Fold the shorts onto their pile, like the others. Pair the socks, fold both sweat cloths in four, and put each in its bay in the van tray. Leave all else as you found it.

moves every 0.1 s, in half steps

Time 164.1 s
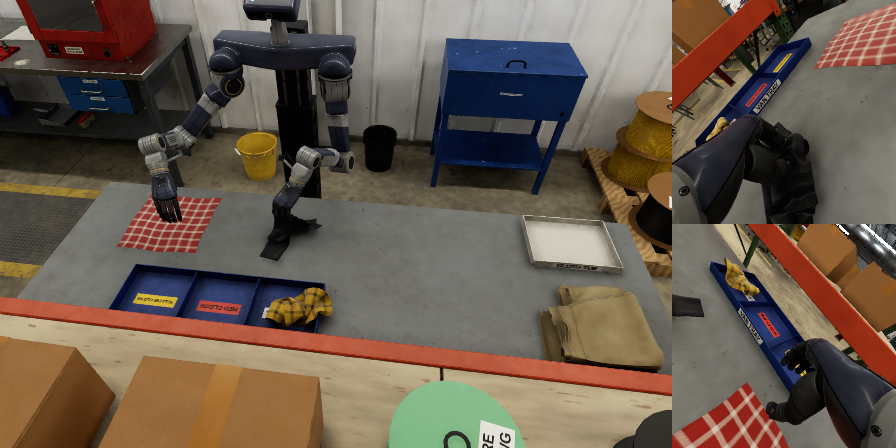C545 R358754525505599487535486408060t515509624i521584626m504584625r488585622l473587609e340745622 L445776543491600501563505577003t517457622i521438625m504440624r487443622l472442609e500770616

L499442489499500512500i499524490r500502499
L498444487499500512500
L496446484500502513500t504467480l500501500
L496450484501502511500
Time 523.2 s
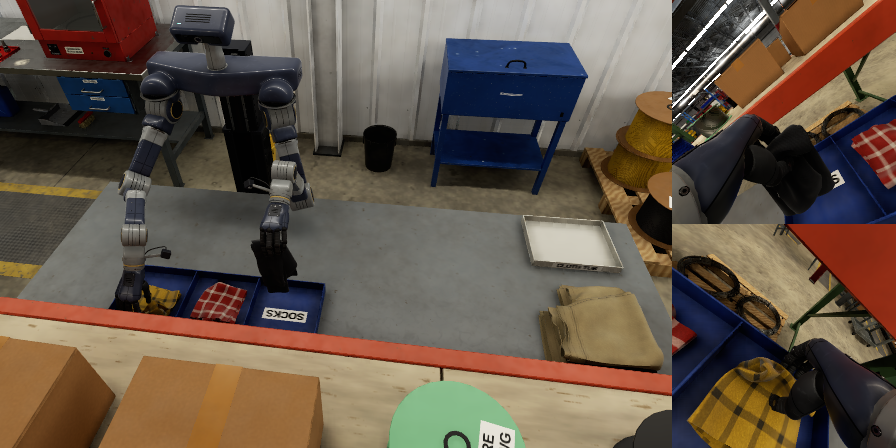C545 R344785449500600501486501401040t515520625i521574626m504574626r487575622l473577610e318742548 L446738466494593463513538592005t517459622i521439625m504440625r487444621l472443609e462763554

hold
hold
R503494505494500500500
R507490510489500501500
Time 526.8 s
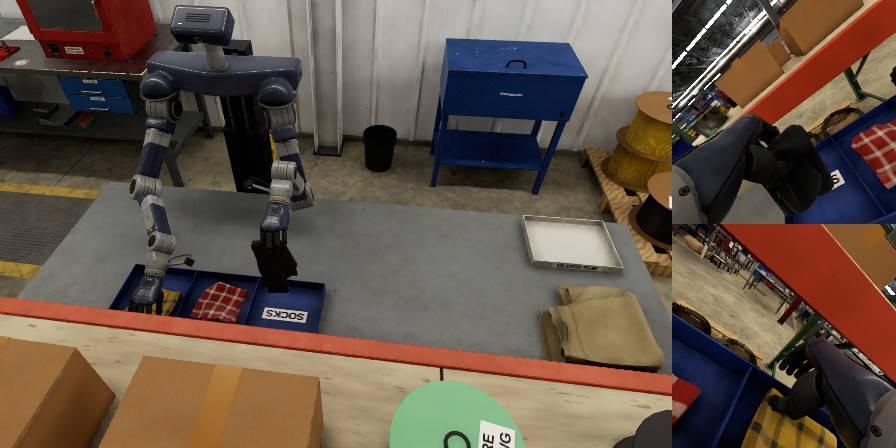C545 R356782435494591459487458410040t515519625i521574626m504574626r487575622l473577610e325748550 L446738466494593463513538592005t516459622i521439625m504440625r487444621l472443609e462763554

R490454520504500499500
R485456525504500499500
R482458526504500499500
R477462531504500499500
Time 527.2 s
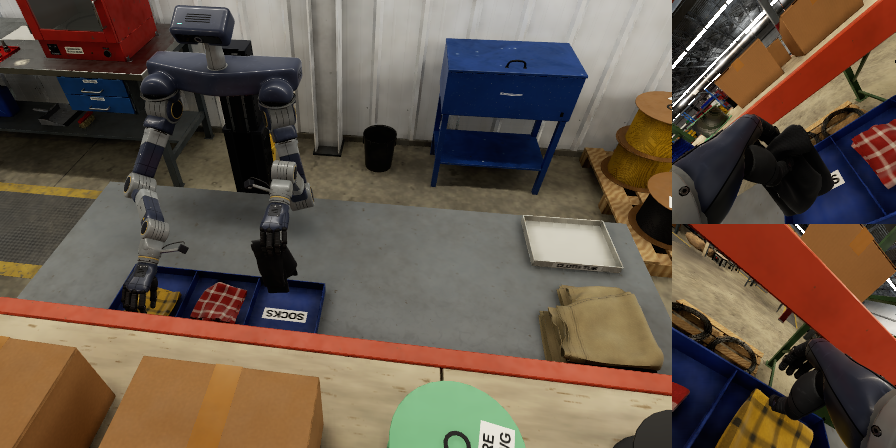C545 R353773439494592461487461409040t515519625i521574626m504574626r487575622l473577610e320747552 L446738466494593463513538592005t516459622i521439625m504440625r487444621l472443609e462763554

R473466536504500499500
R467470541506500500500
R462474543506500500500
R457478548504500499500e467508528
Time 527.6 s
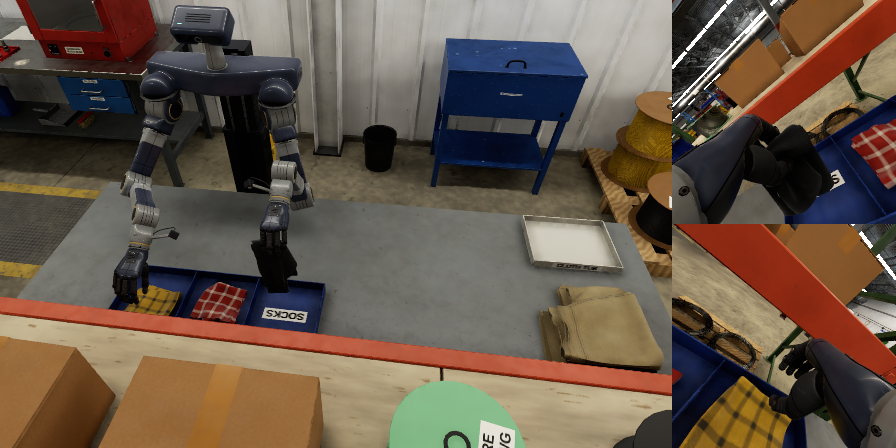C545 R346765449495594465486465407040t515519625i521574626m504574626r487575622l473577610e314749557 L446738466494593463513538592005t516459622i521439625m504440625r487444621l472443609e462763554

R452480551504500499500
R452484551506500500500
R457488546
R466494538504500499500
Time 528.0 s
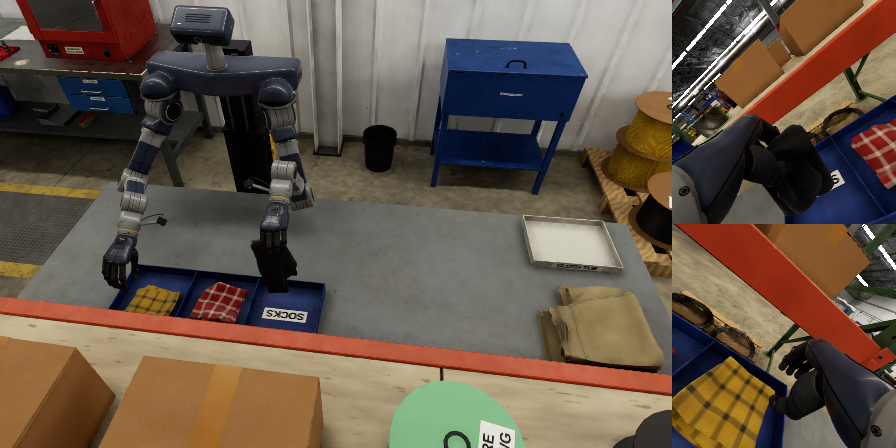C545 R336762459495595468486468406040t515519625i521574626m504574626r487575622l473577610e308752565 L446738466494593463513538592005t516459622i521439625m504440625r487444621l472443609e462763554

R475496528
R487498515
hold
hold
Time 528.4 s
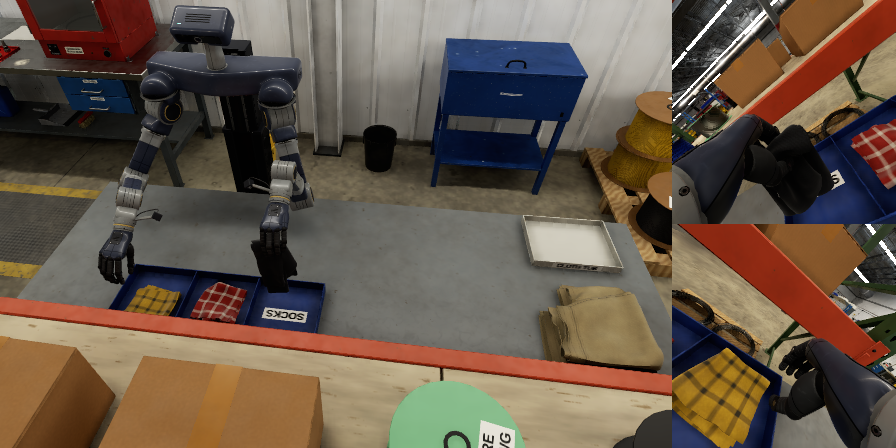C545 R332762463496595470486469406040t515519625i521574626m504574626r487575622l473577610e306754568 L446738466494593463513538592005t516459622i521439625m504440625r487444621l472443609e462763554

L503500488500498500500
L507500475500496500500
L511500464500494500500
L513500456498492499500
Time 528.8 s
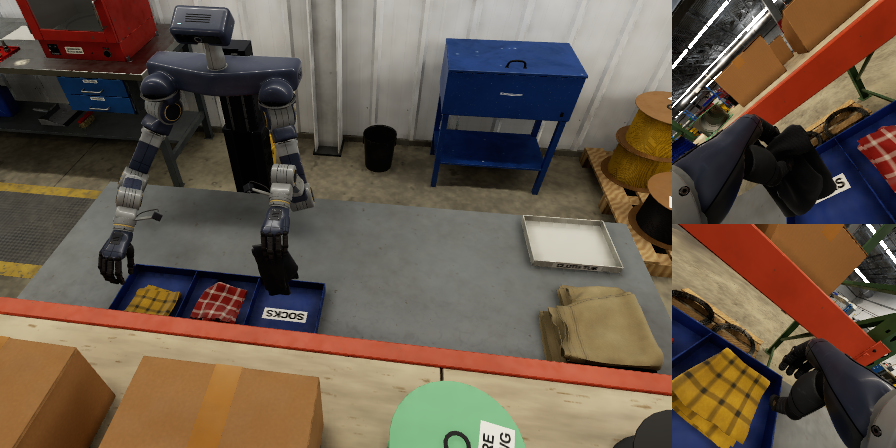C545 R332762463495595470486469406040t515519625i521574626m504574626r487575622l473577610e306754568 L448739461495593463511537592005t516459622i521439625m504440625r487444621l472443609e462761551

L513502456498492499500
L514502458498492501500
L513502462498492501500
L511504464496492499500
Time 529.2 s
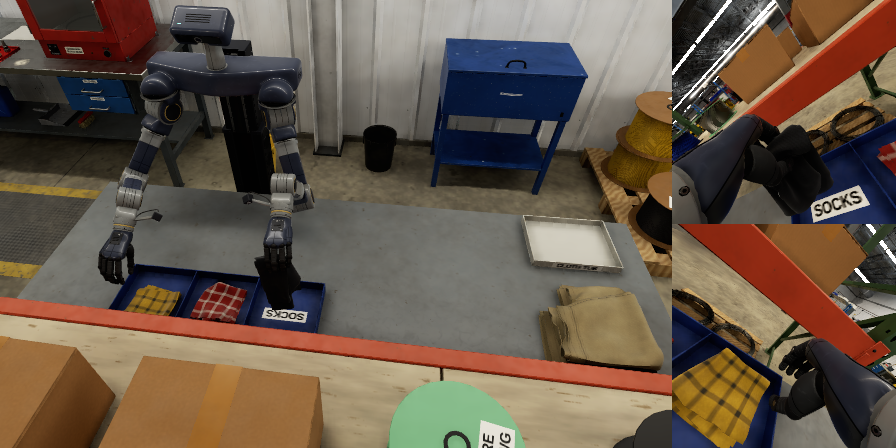C545 R332762463495595470486469406040t515519625i521574626m504574626r487575622l473577610e306754568 L451739450497592462505538592005t516459622i521439625m504440625r487444621l472443609e463758547

L510506465496494499500
L509506467496494499500
L508504471496494499500
L507506475498494501500
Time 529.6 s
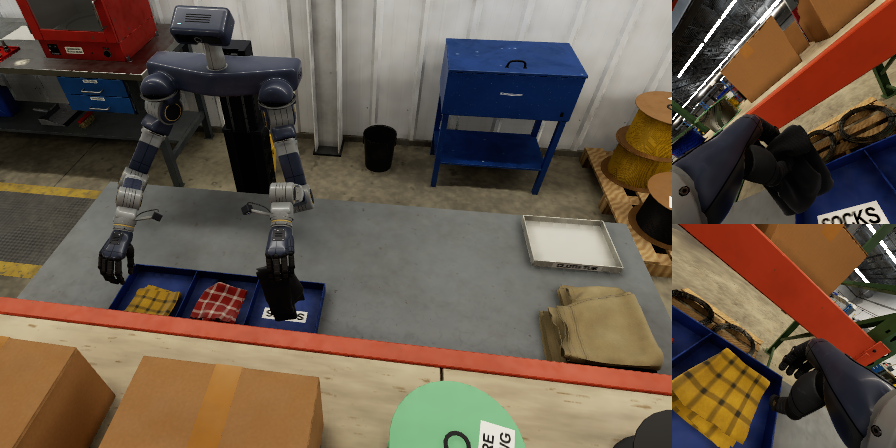C545 R332762463495595470486469406040t515519625i521574626m504574626r487575622l473577610e306754568 L453741443500592460502540592005t516459622i521439625m504440625r487444621l472443609e462757544

L507508477498494501500
L506508479496494499500
L505510483496494499500
L504516487496494499500
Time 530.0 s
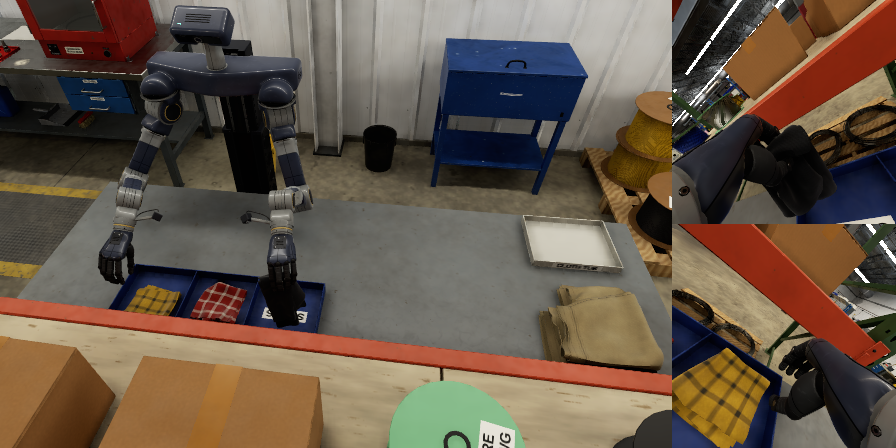C545 R332762463495595470486469406040t515519625i521574626m504574626r487575622l473577610e306754568 L454743437501591458497542591005t516459622i521439625m504440625r487444621l472443609e461756543

L503528488496496501500
L501536488496496501500
L500540492496496499500
L499540498496498499500
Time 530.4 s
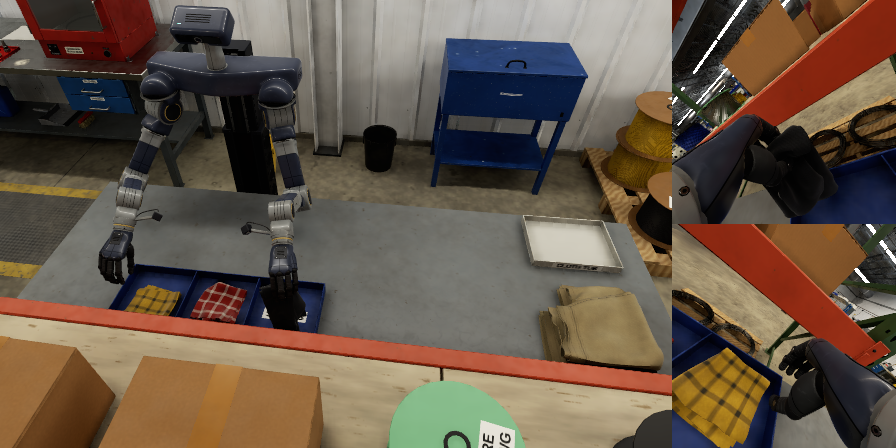C545 R332762463495595470486469406040t515519625i521574626m504574626r487575622l473577610e306754568 L455751434503590456494544590005t516459622i521439625m504440625r487444621l472443609e460758546

L498538506
L499534512
L497532518
L494530521
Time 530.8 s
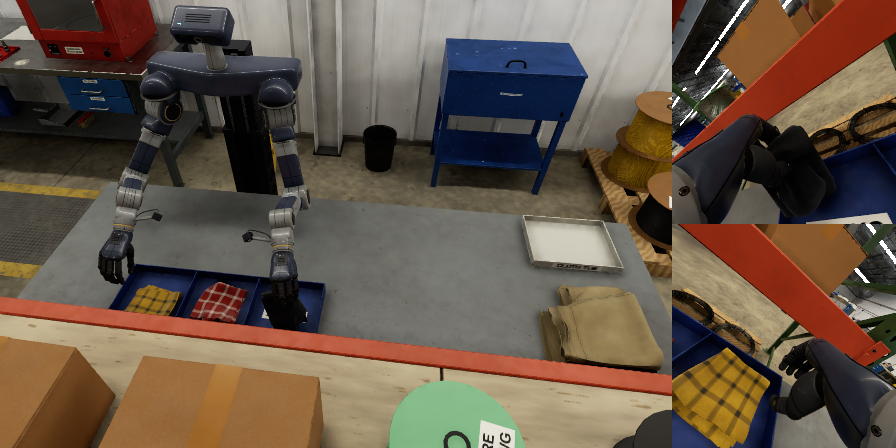C545 R332762463495595470486469406040t515519625i521574626m504574626r487575622l473577610e306754568 L454759436503589455494545589005t516459622i521439625m504440625r487444621l472443609e458762551

L493530523
L493530523
L495528526
L494528527
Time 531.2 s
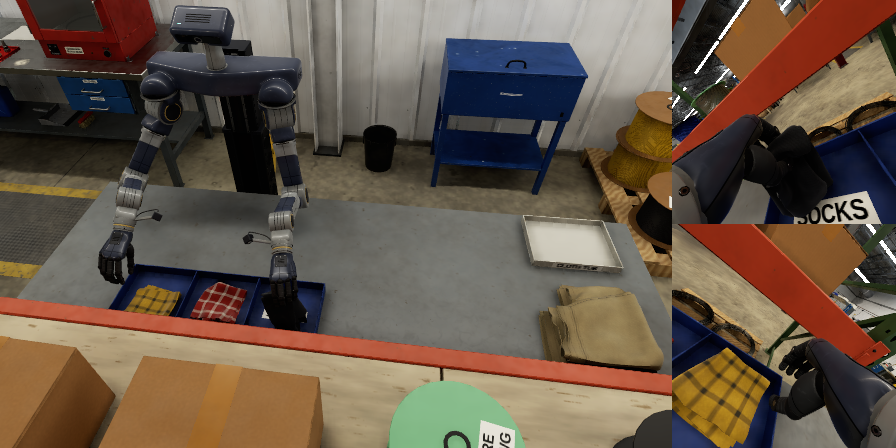C545 R332762463495595470486469406040t515519625i521574626m504574626r487575622l473577610e306754568 L453766440503589455494545589005t516459622i521439625m504440625r487444621l472443609e457766558

L494526527502500501500
L494526527
L494526529
L492526529502500501500
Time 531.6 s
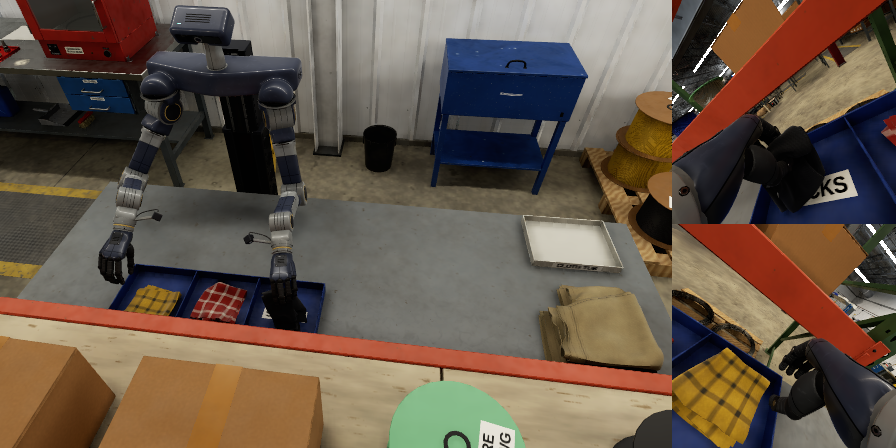C545 R332762463495595470486469406040t515519625i521574626m504574626r487575622l473577610e306754568 L451773447503590456494544589005t516459622i521439625m504440625r487444621l472443609e455769565

L492526529
L491524531502500501500
L493524531504500499500
L493524531
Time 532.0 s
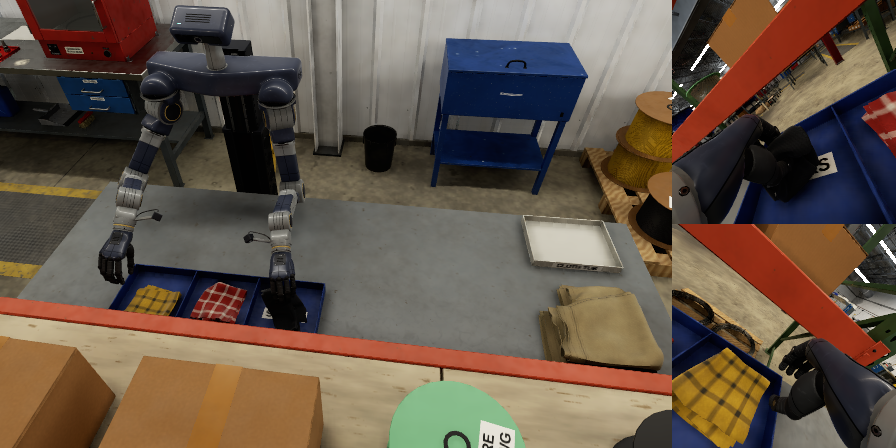C545 R332762463495595470486469406040t515519625i521574626m504574626r487575622l473577610e306754568 L450779453503591458494542590005t516459622i521439625m504440625r487444621l472443609e452771572

L494522527502500501500
L495518524502500501500
L495512517502500501500
L497508512
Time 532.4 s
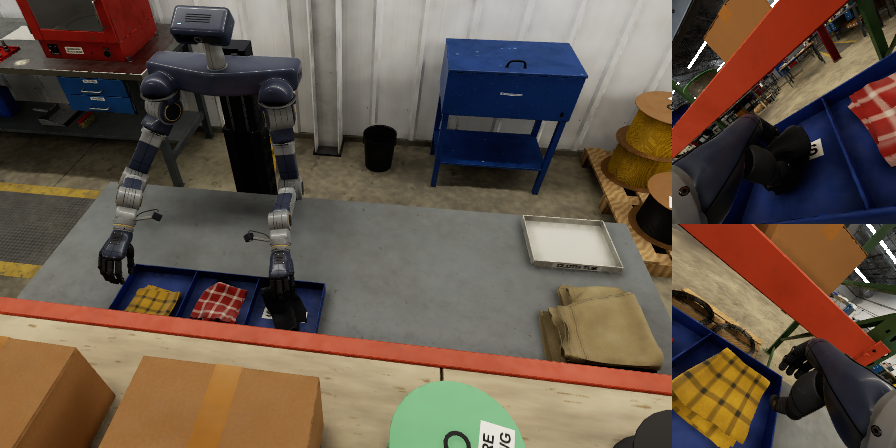C545 R332762463495595470486469406040t515519625i521574626m504574626r487575622l473577610e306754568 L448783458503591459494541591005t516459622i521439625m504440625r487444621l472443609e451772577

Lr501501500
hold
L499500502
Lr500501500
hold
L501498502
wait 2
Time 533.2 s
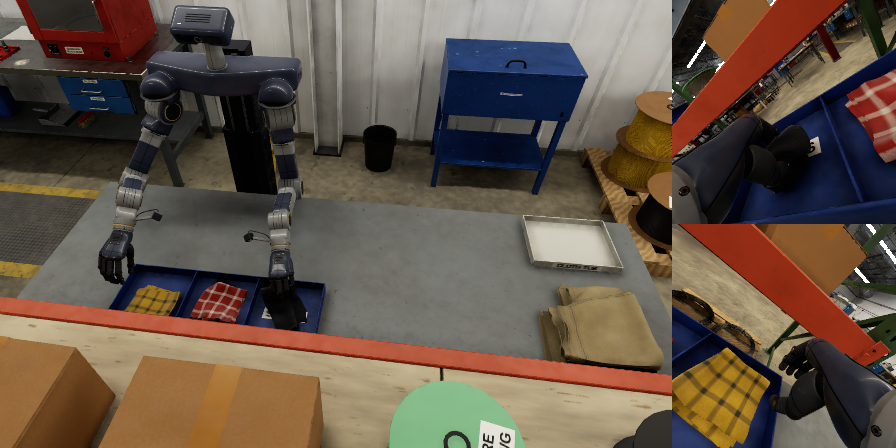C545 R332762463495595470486469406040t515519625i521574626m504574626r487575622l473577610e306754568 L448783459503591459494541591005t516459622i521439625m504440625r488445622l472443609e451772578

L499500502504500501500
L499502502506500500500
L499506502506500500500
L501508502508498500500
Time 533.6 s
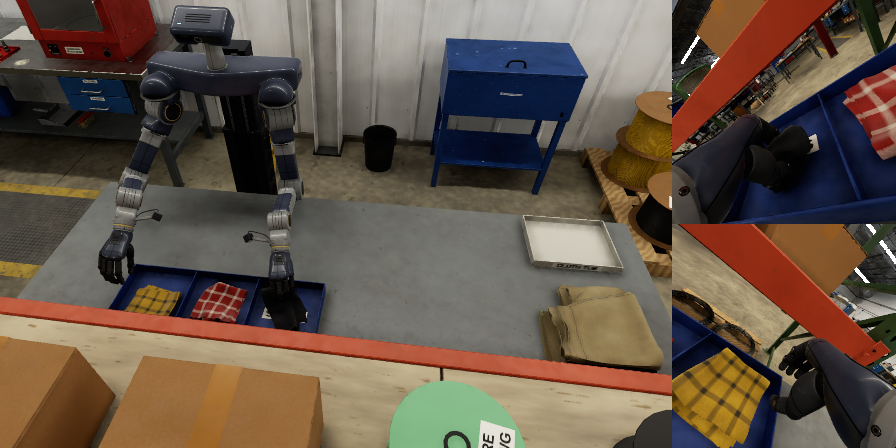C545 R332762463495595470486469406040t515519625i521574626m504574626r487575622l473577610e306754568 L448785459502593464494536593005t516459622i521439625m504440625r488445622l472443609e451772576

L501506502510498501500
L499506502508500500500
L499506502506500500500
hold
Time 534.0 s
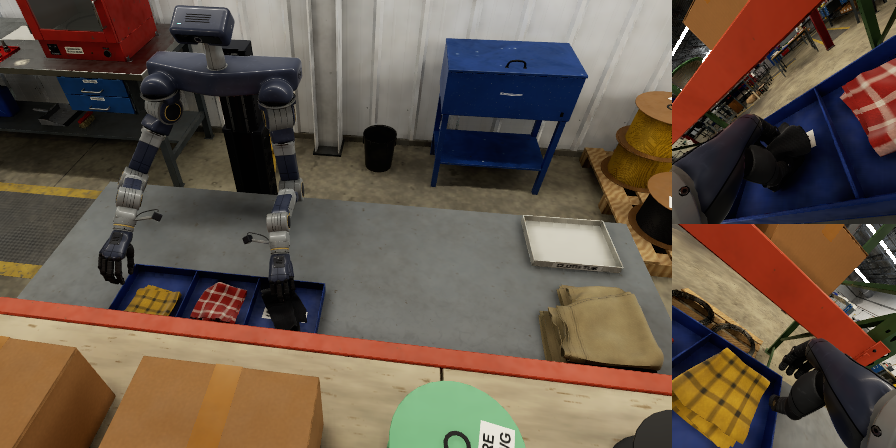C545 R332762463495595470486469406040t515519625i521574626m504574626r487575622l473577610e306754568 L448786459503595469493531595005t516460622i521439625m504440625r488445622l472443609e452771574

L499500502502500501500
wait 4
L502498501
hold
hold
hold
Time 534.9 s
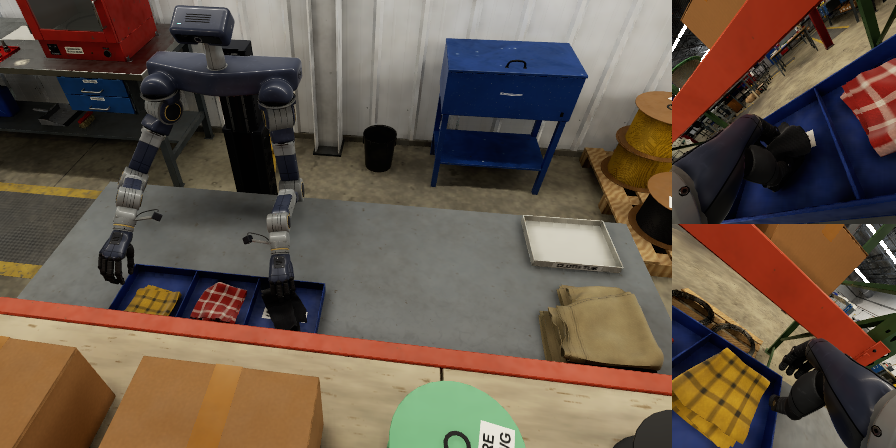C545 R332762463495595470486469406040t515519625i521574626m504574626r487575622l473577610e306754568 L448786459502595470493530595005t516460622i521439625m504440625r488445622l472443609e452771573

L501496504502500501500t501488495i500510497m500505498r500499500l500499500
L502490507506502502500t500496499i500505499m500502499r500496500l500496500
L503482505508502500500t499514502i500492500m500490500r500488500l500489500
L501478504508500500500t499527502i500480500m500479500r500477500l500476500
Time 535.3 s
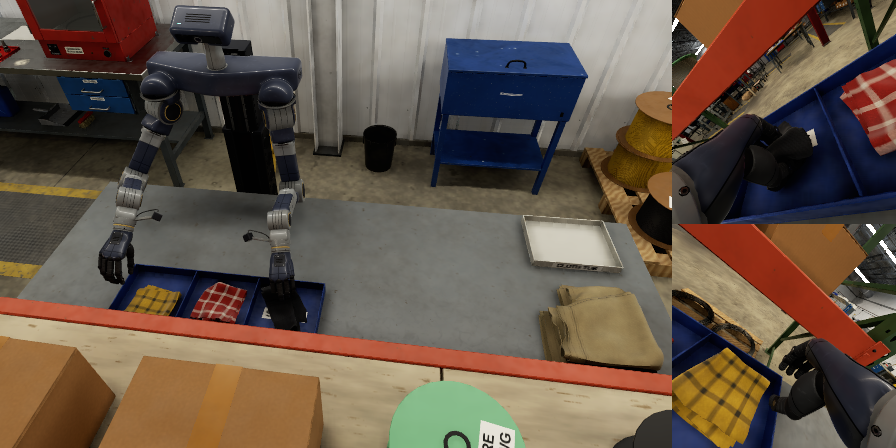C545 R332762463495595470486469406040t515519625i521574626m504574626r487575622l473577610e306754568 L448784460502597474494526596016t515466624i521436625m504435625r488437622l472436609e452771571

L497474503t500530500i500477499m500478499r500481500
L497474503502500501500t500519500i500485500m500486500
L499474502t500506500i500496500m500496500r500493499l501494499
L501474502500502500500
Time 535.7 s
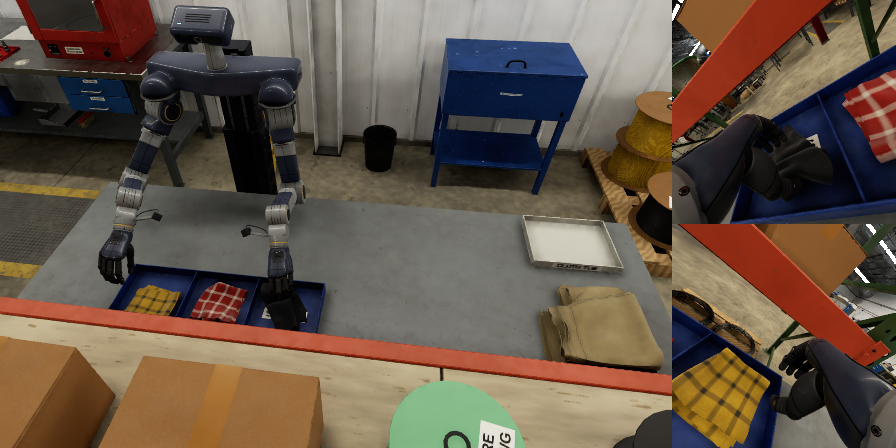C545 R332762463495595470486469406040t515519625i521574626m504574626r487575622l473577610e306754568 L448779460501597476494524597058t515490624i521417625m504417625r487421622l472418609e453770568

L499476502t500498500r500497500
L499476502500502500500l500499500
L499476502500504500500e512494487
L500474500500504500500
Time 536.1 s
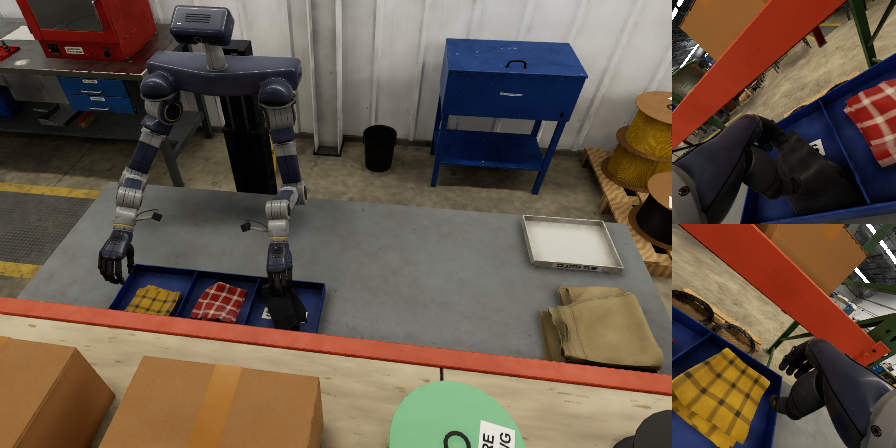C545 R332762463495595470486469406040t515519625i521574626m504574626r487575622l473577610e306753568 L448773460501597476496524597055t515488624i521418625m504418625r487417622l473415609e455769566

L498474499500504500500
L498476499500504500500
L498480501500504500500
L498480501
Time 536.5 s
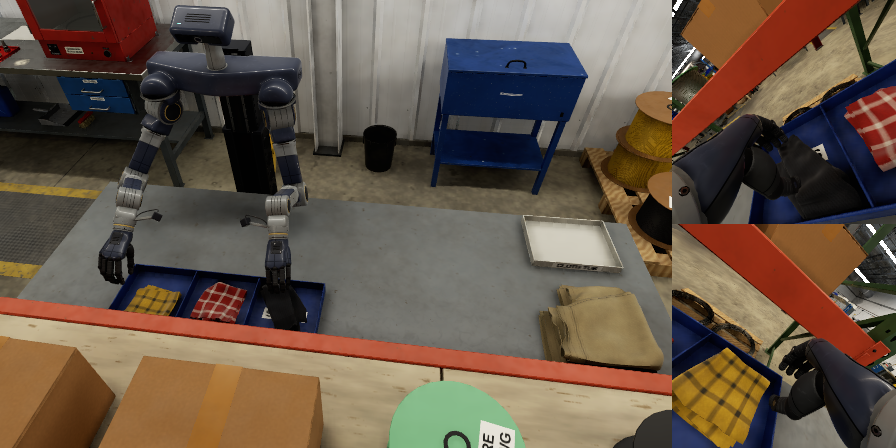C545 R332762463495595470486469406040t515519625i521574626m504574626r487575622l473577610e306753568 L447769460500597476499524597055t515488624i521418625m504418625r487417622l473415609e456768563

L500484500500502500500
L498490499
L499494502500502500500
hold
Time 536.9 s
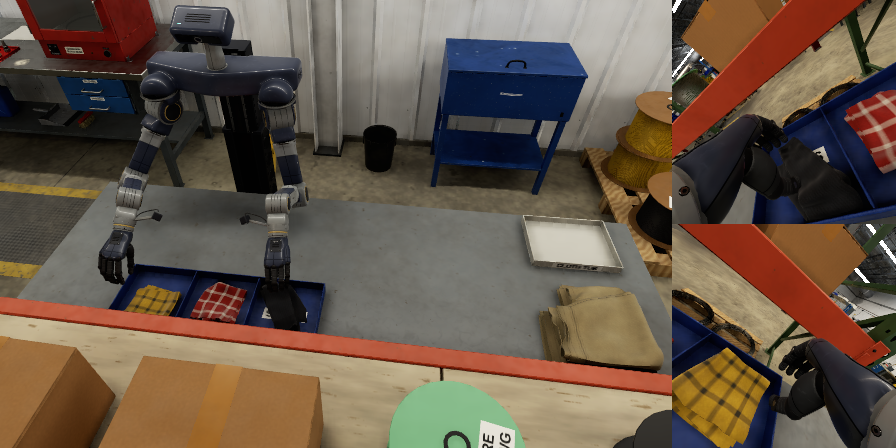C545 R332762463495595470486469406040t515519625i521574626m504574626r487575622l473577610e306753568 L447767460500597476500524597055t515488624i521418625m504418625r487417622l473415609e456767561

hold
hold
L482500503i500501500l500501500
L463502506502502501500t500499500r500501500
L443504509506506500500t500494500i500503500m500502500l500501500
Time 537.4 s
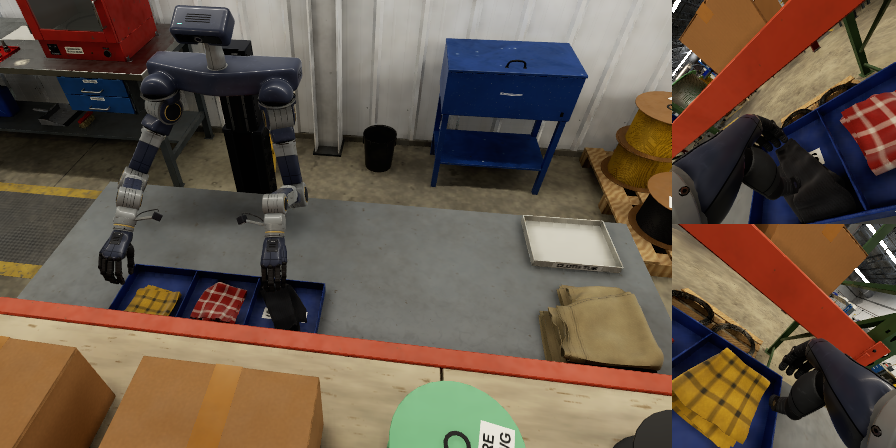C545 R332762463495595470486469406040t515519625i521574626m504574626r487575622l473577610e306753568 L443767460500597477501523597055t515488624i521418625m504418625r487418622l473416609e455767561

L433504510506506500500t500498500i500502500r500502500l500501500
L433504510506506500500t500496500i500503500
L436506511508506500500t500501500i500501500m500501500l500501500
L439510509508506500500
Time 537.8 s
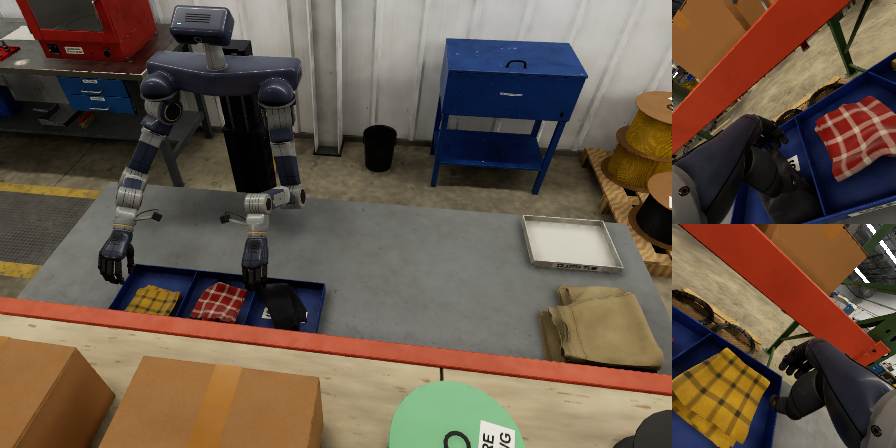C545 R332762463495595470486469406040t515519625i521574626m504574626r487575622l473577610e306753568 L428769462499598482506518598049t515484624i521421625m504420625r487419622l473417609e453766558

L443514509506504500500i500499500
L450514508506504500500
L454518509506504500500
L456522508506504500500
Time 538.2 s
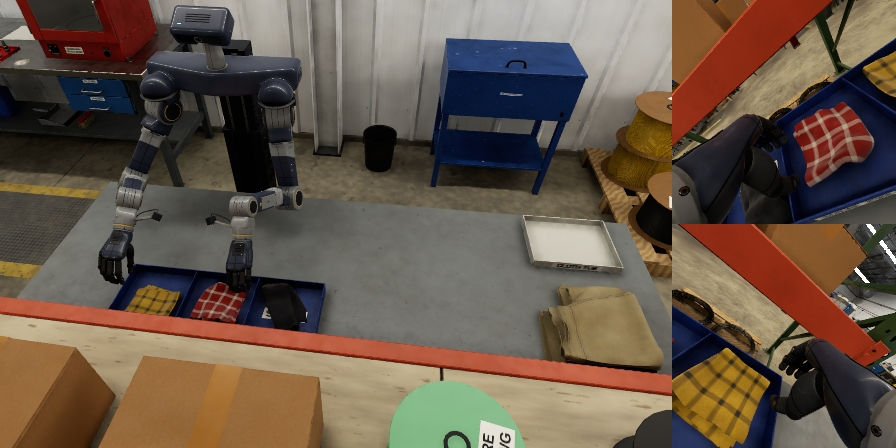C545 R332762463495595470486469406040t515519625i521574626m504574626r487575622l473577610e306753568 L416772464499599488509512599050t515486624i521421625m504420625r487419622l473418609e450765556

L458526509509504498500
L464532508508502500500
L473536507506502500500
L479530506
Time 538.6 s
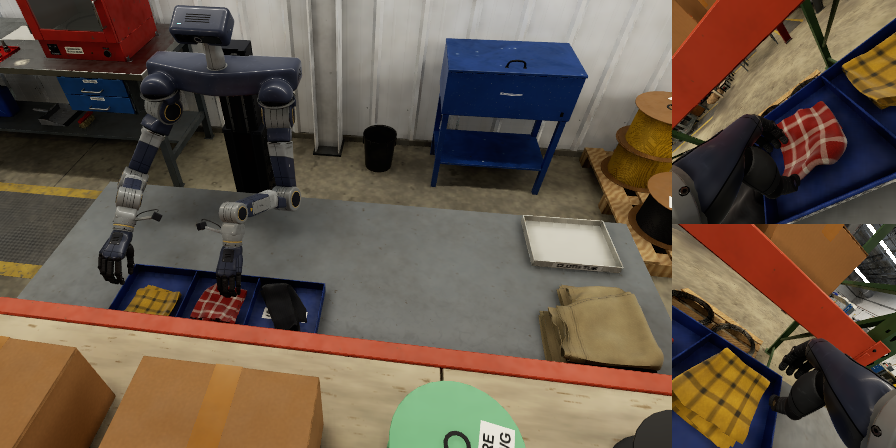C545 R332762463495595470486469406040t515519625i521574626m504574626r487575622l473577610e306753568 L408780465499600494511506599050t515486624i521420625m504420625r487419622l473418609e448765555

L486520504502502501500
L493510502
L499502502500500500500
hold
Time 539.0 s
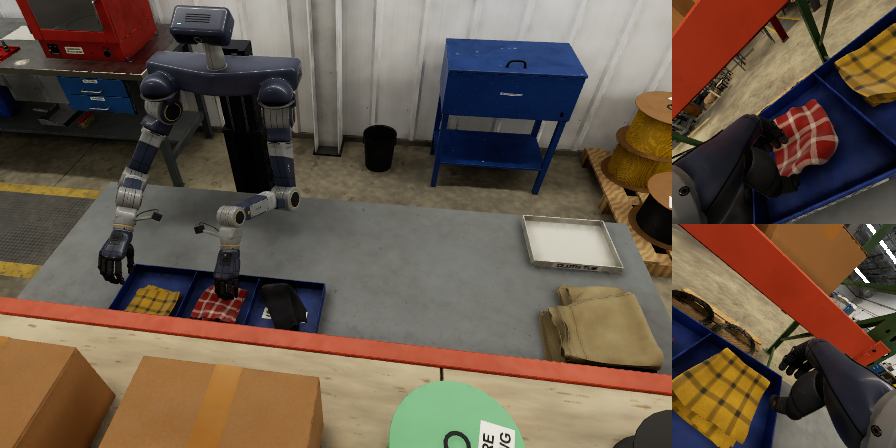C545 R332762463495595470486469406040t515519625i521574626m504574626r487575622l473577610e306753568 L406783466499600495512505599050t515486624i521420625m504420625r487419622l473418609e447765555

hold
L499504502t500499500i500501500r500502500l500501500
L499508502t500495500i500503500m500502500r500503500l500503500
L499512504t500498500m500503500
L501516504t500495500i500503500m500502500r500503500l500504500
